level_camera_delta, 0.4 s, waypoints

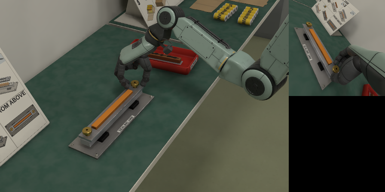R -62 815 1141, 0 100 0, -100 0 2, 36, tips 20 29 149, 31 83 150, 9 84 150, -13 48 79. Camera 1737, -2 61 79, 100 4 0

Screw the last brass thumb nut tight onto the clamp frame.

R500500499500500500493t500505500i500496500m500495500r500500500
